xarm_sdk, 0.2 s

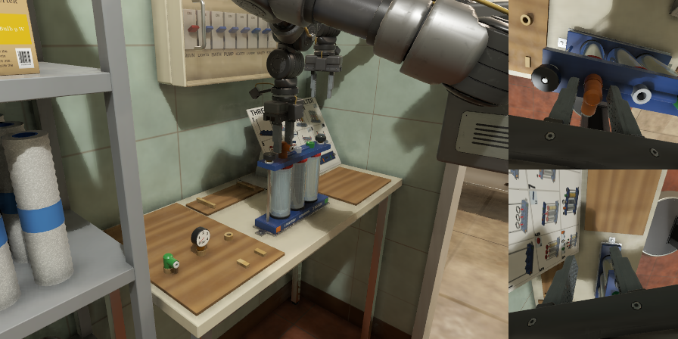R 578 -178 313, 0 0 -100, -96 -29 0, 41. L 510 128 216, -1 1 -100, -3 -100 -1, 36. Base. Camera -16 883 481, 60 -73 -34, -77 -64 1
right.set_servo_cartesian([578.5, -178.2, 313.2, -180.0, 0.2, -73.3])
right.set_gripper_position(319)
left.set_servo_cartesian([509.5, 127.8, 216.5, -179.6, 0.7, -1.7])
left.set_gripper_position(281)
base.move(0.0, 0.0, 0.0)

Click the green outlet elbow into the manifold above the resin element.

left.set_servo_cartesian([509.7, 127.8, 226.3, -179.5, 0.7, -1.7])
base.move(-0.1, 0.0, 0.0)
